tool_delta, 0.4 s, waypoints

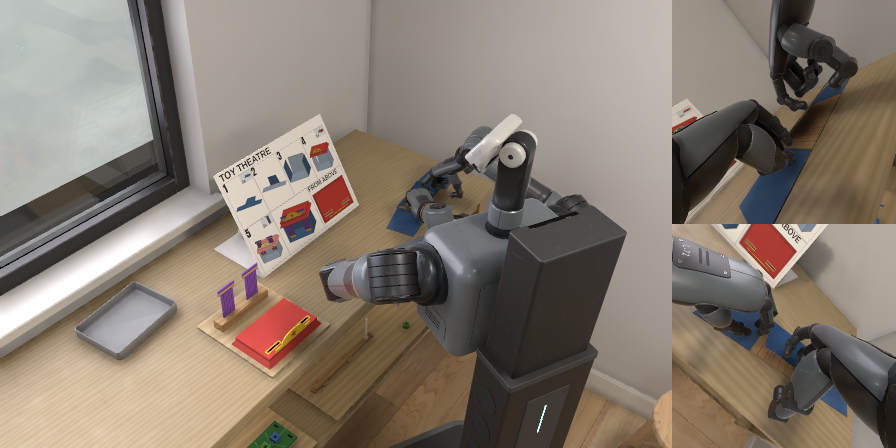R 322 1149 1630, 8 100 -4, -87 9 48, 29, tips 17 16 108, 27 78 110, 6 44 75, -13 40 67. L 241 1173 1583, -13 86 49, 24 51 -83, 7, tips 17 -36 123, 25 -59 125, 6 -59 125, -13 -40 67. Base. Camera 1196, 0 61 79, 100 0 0

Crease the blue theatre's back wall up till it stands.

R434501449500502521499t500500501i500500500m500500500r500500500 L498505510499499501523t498524503i500500500m500500501r500500500 B500500499
